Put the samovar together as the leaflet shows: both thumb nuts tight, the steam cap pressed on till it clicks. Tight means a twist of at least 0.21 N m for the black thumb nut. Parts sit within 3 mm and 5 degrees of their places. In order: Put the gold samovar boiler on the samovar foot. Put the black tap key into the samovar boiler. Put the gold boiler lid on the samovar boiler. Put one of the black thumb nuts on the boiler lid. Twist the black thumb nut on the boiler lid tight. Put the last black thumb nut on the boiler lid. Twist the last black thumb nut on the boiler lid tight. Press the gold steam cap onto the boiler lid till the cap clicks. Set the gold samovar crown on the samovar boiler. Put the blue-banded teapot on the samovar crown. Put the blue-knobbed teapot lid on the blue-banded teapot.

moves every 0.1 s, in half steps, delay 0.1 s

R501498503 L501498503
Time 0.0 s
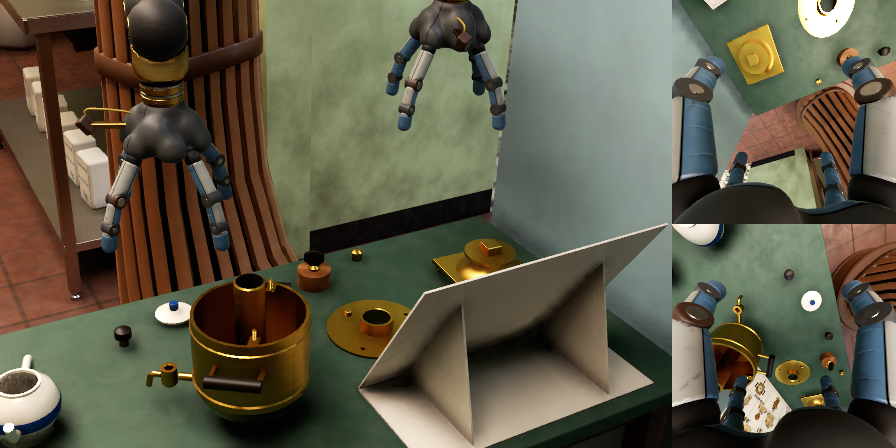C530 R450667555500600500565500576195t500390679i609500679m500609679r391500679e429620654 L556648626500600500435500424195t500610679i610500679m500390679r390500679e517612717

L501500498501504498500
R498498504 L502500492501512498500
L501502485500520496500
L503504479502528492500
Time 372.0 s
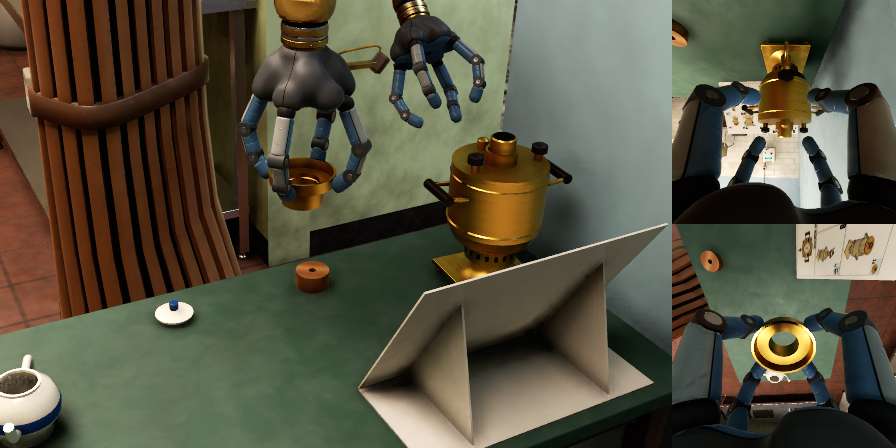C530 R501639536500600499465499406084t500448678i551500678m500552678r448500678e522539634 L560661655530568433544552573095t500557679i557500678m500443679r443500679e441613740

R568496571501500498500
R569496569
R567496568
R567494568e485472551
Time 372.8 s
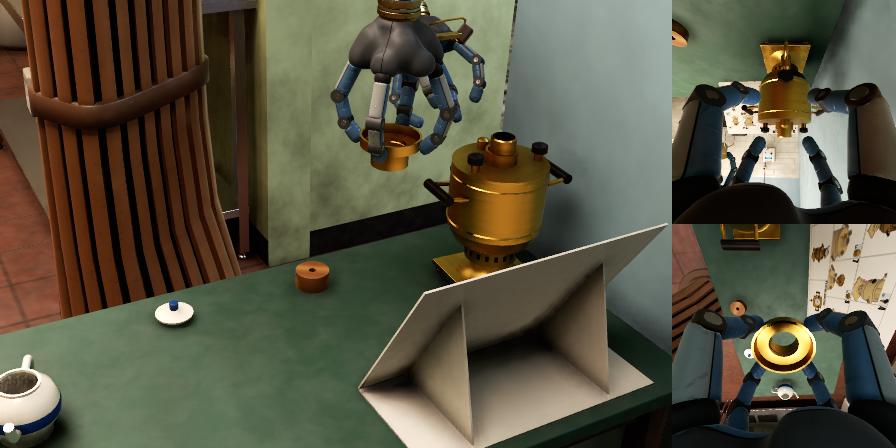C530 R532638566500600500465500406084t500448678i551500678m500552678r448500678e516527661 L560661655530568433544552573095t500557679i557500678m500443679r443500679e441613740

R565498567e486486530
R568498566e487482528
R570496567
R567496568
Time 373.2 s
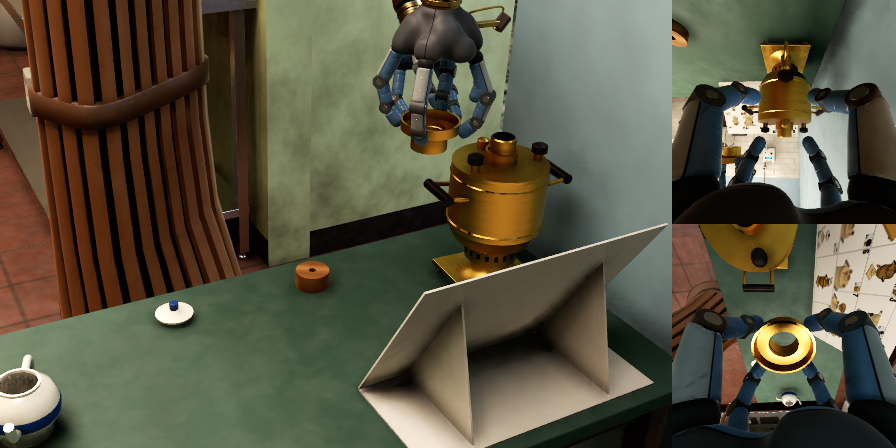C530 R548637581500600500465500406084t500448678i551500678m500552678r448500678e512524669 L560661655530568433544552573095t500557679i557500678m500443679r443500679e441613740

R567494568
R568494566e493492513
R568494563e499492504
R568496563e498502503
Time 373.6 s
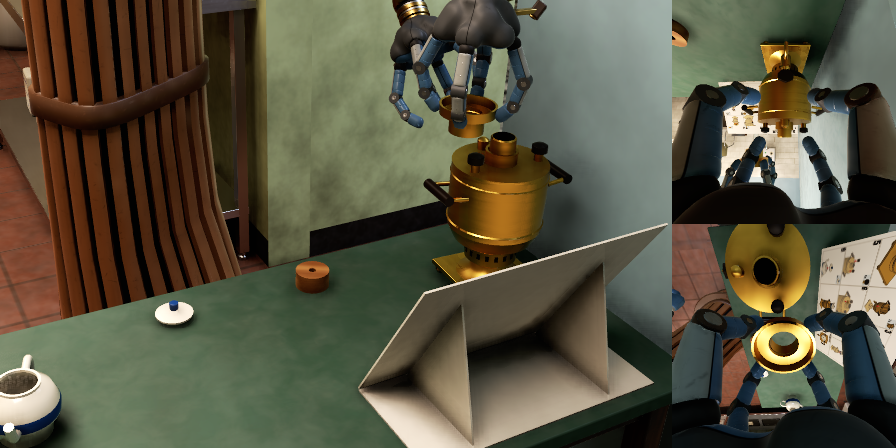C530 R564637596500600500465500406084t500448678i551500678m500552678r448500678e509523674 L560661655530568433544552573095t500557679i557500678m500443679r443500679e441613740

R565500561e496510502
R555508557e501512496
R535520537e505516489
R516524516
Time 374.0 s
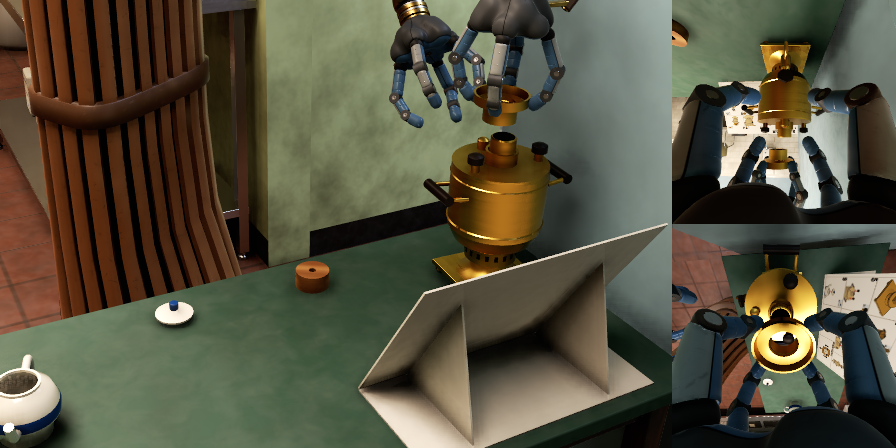C530 R579638610499600500465499406084t500448678i551500678m500552678r448500678e509524675 L560661655530568433544552573095t500557679i557500678m500443679r443500679e441613740

R502516504
hold
hold
R496498499
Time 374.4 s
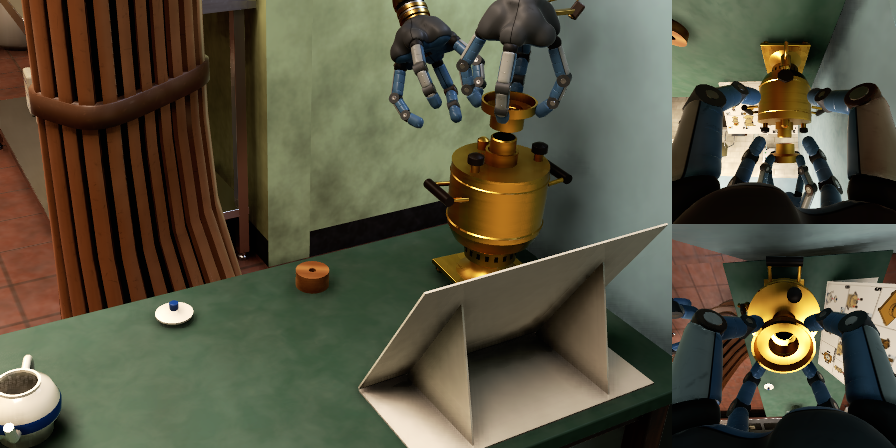C530 R581641612500600500465500406084t500448678i551500678m500552678r448500678e509527674 L560661655530568433544552573095t500557679i557500678m500443679r443500679e441613740

hold
hold
R495498497
hold
R495498497
